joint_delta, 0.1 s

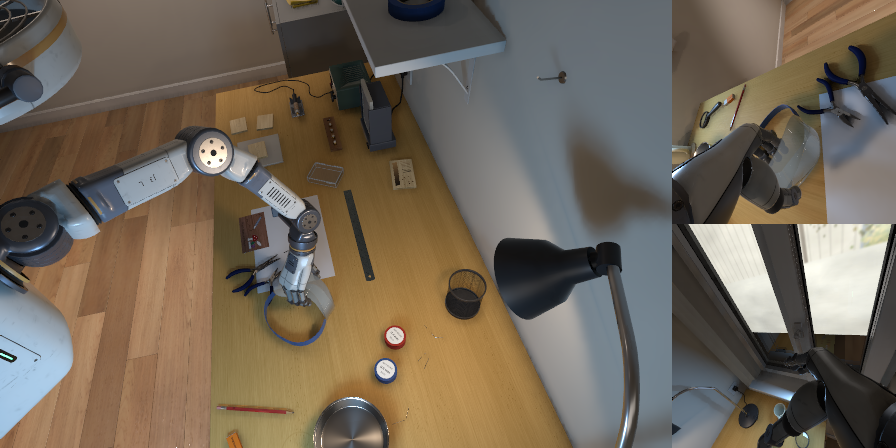R joints 135 33 -63 100 -92 105 -52, 387 -44 742, 44 64 -63, 77 -63 -10, 96, tips 15 -12 123, 21 106 124, 4 106 125, -13 107 122, -28 104 102. L joints 56 81 -125 65 162 -45 -166, 206 488 51, 19 21 -96, 13 96 24, 47, tips 15 -15 124, 21 -80 126, 4 -74 125, -12 -74 121, -27 -76 109. Torso joints 672. Camera 636 178 934, -43 45 -78, 81 57 -12

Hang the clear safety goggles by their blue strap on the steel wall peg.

L500500500500500500500499t500501500i500499500m500505500r500505500l500506500
